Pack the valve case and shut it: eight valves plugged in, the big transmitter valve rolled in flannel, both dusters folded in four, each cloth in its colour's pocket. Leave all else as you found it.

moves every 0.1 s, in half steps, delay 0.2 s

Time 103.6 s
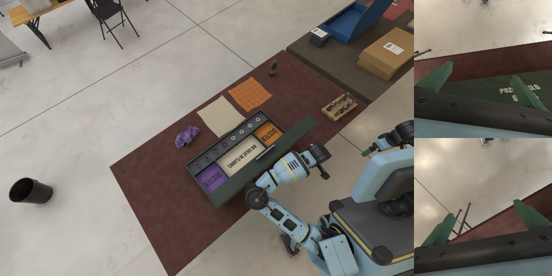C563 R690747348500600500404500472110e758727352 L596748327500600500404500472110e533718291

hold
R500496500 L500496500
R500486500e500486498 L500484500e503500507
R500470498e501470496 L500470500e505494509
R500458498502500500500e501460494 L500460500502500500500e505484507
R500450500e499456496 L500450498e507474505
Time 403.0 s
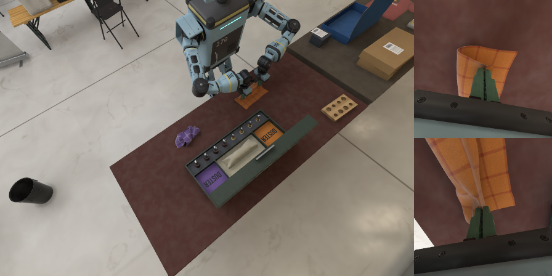C563 R540797481500600501561501421002e468731454 L573796510500600500561500421002e621727568

R501508492 L509508497
hold
L504504503
hold
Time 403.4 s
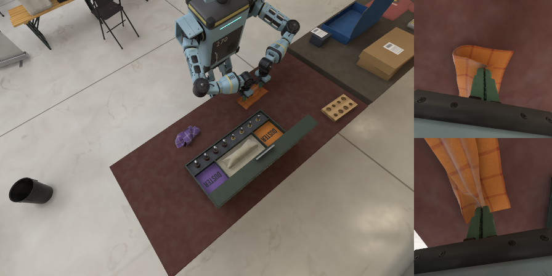C563 R541798479500600501561500421002e469731455 L574798508499600500561500421002e621727568

hold
R499502496 L508504503
R501502492 L512504502
R504504489 L516504499
R504506487 L520506500
R502508486 L522508502
R502508486 L522510504
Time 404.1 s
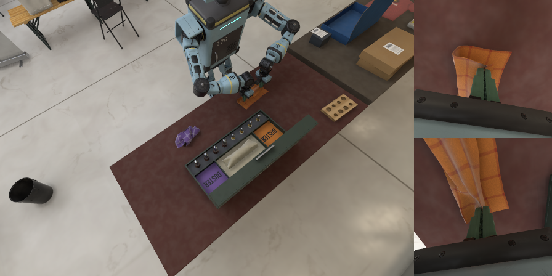C563 R542798478500600501561500421002e469731455 L576798507499600500561500421002e621727568

R500512488 L521514506
R496516487 L521516508
R494514489 L519516509
R492512490 L516514511
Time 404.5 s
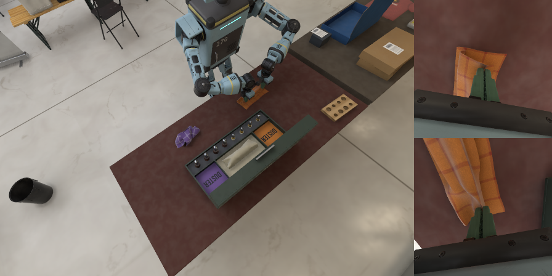C563 R544800477501600501561500421002e471732455 L578799506499600499561500421002e622727569

hold
L512510510
hold
hold
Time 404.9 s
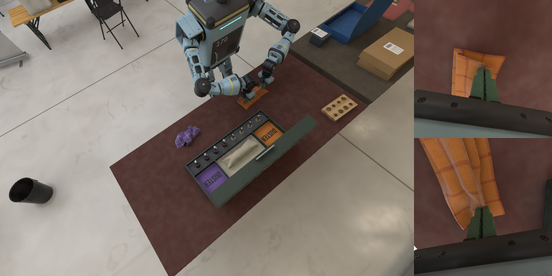C563 R545801477501600502561500421002e471733456 L580801506498600498561500421002e622728570

hold
R493502495 L508500514
R496498501 L505496519
R500494512 L502490525
R503490519 L497486526
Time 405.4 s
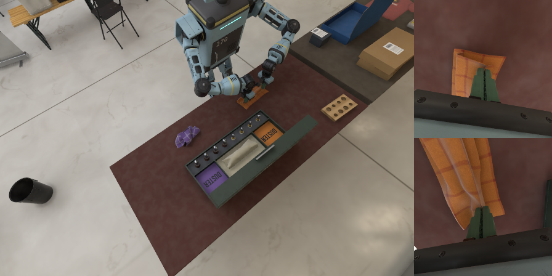C563 R545801477501600502561500421002e471733456 L579801507498600499561500421002e622728570

R494486521 L494482525
R486482520 L490482525
R482480519 L486482524
R482480519 L486482522e508488503
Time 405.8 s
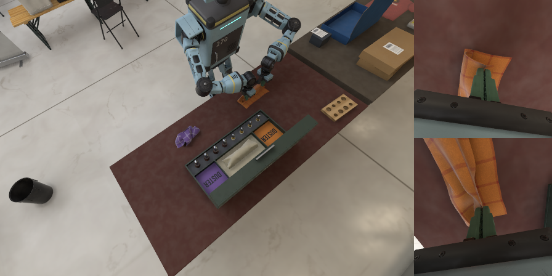C563 R545799481500600501561500421002e473732456 L578797511500600500561500421002e623726572

R482482521e493488493 L486484524
R482484523 L483486526
R480486523 L483490527
R477492526 L481496527
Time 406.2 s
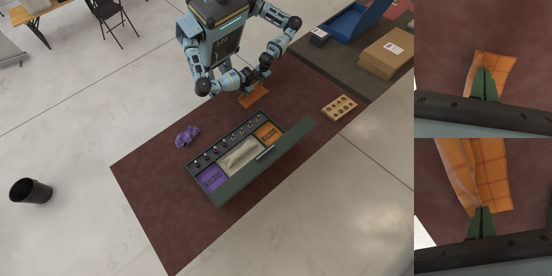C563 R542794486500600500561500421002e472731455 L575793515500600500561500421002e625724573

R475496526 L481498527
R475498528 L481500529
R475500528 L481502529
R475502528 L478502531
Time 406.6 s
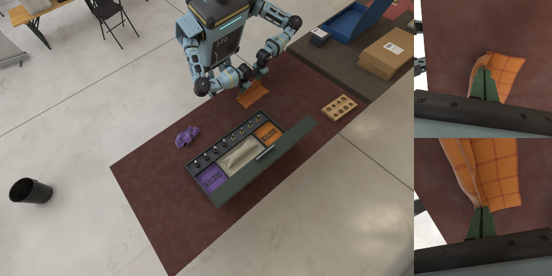C563 R537791492500600500561500421002e470730454 L570791521500600500561500421002e625725574

R475502528 L478502531
R475502528 L479504529
R477506526 L481508527
R477512524 L481514527
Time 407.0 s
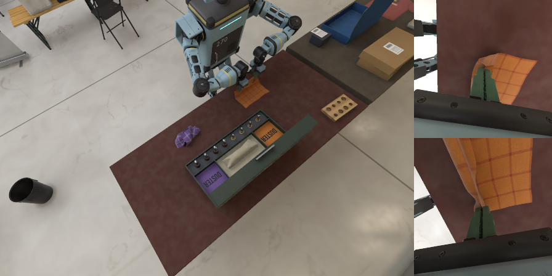C563 R533791497500600500561500421002e469731455 L566791527500600500561500421002e625726575

R478518523 L484520524
R480524519 L486524520
R485530514 L491530515
R490532510 L496532511
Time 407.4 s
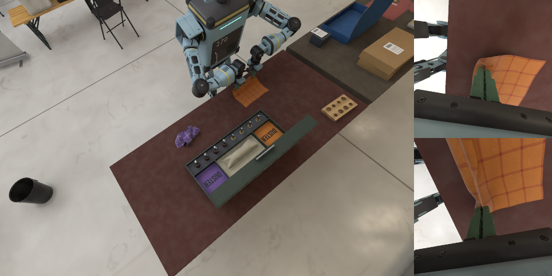C563 R529793502500600500561500421002e468734455 L562793532500600500561500421002e624729576

R495528505 L499528506
R498522502 L499520504
R498514502 L499512504
hold
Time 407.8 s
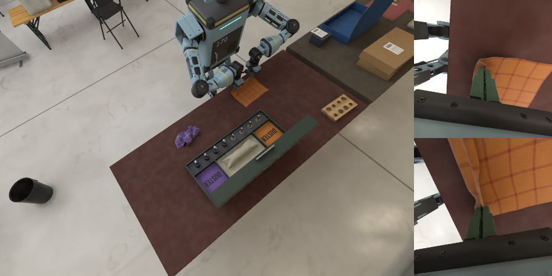C563 R527799505500600500561500421002e467737457 L561799533500600500561500421002e623732577

hold
R498502500
L502504502
R501502496 L505504497
R506504491 L507504493
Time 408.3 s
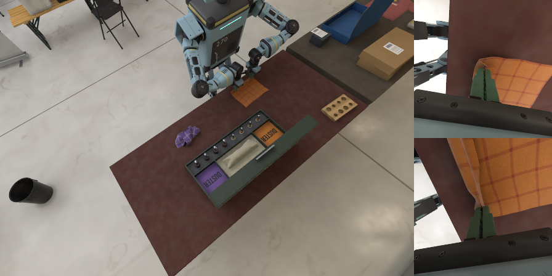C563 R527800505500600500561500421002e467738457 L560800533500600500561500421002e623733577

R511504486 L512504488e503490494
R513504484 L517504485
R515504482 L517504483
R516504480 L517504483
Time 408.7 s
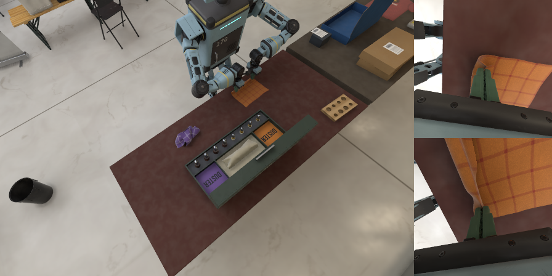C563 R529801503500600500561500421002e467737457 L562800531500600500561500421002e623732576

R516502480 L519504483
R516502480 L519504483
R516502480 L519502483
R516502480 L519502483
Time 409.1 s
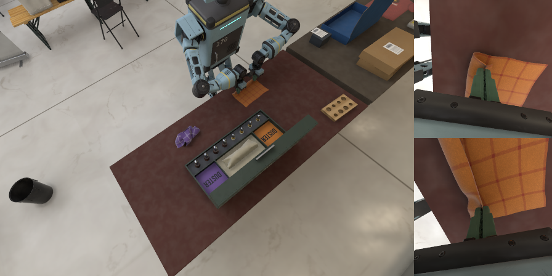C563 R533801499500600500561500421002e468736457 L566801527500600500561500421002e624730576

R516502480 L519502483
R515502482 L519504483
R515502482 L519504483
R516502480 L517504483
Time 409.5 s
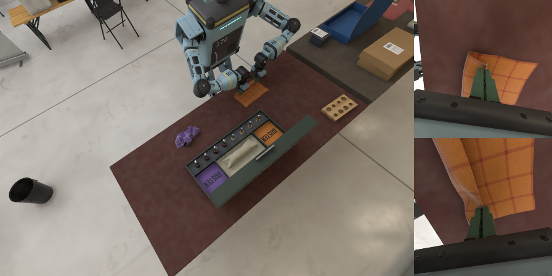C563 R536801495500600500561500421002e470736457 L570801523500600500561500421002e624729576

R516502480 L517504483
R516502480 L519502483
R515502482 L520502481
R516504480 L518502481
